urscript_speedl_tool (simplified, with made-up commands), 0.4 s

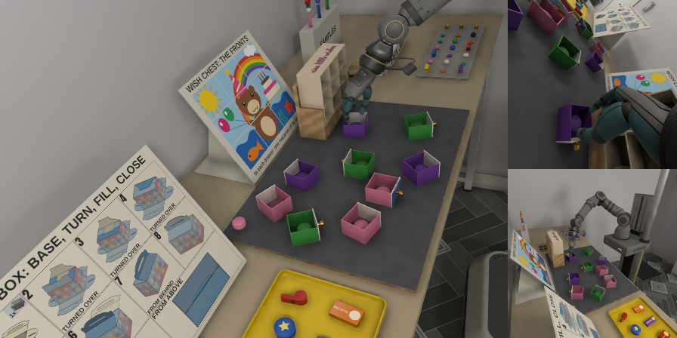R 136 615 958, -9 98 15, -86 0 -52, 21, tips 13 16 104, 13 63 105, 6 37 61. Base. Camera 677, -12 61 79, 98 19 0

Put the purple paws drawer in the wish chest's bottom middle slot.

speedl(in_tool([-0.010, -0.022, -0.023, -0.10, 0.29, 0.39]), a=5)
rq_move(170)
set_thumb([0.000, -0.013, 0.001])
set_index([0.000, 0.011, 0.000])
set_middle([0.000, 0.000, 0.003])
set_base([0.000, 0.000, 0.000])
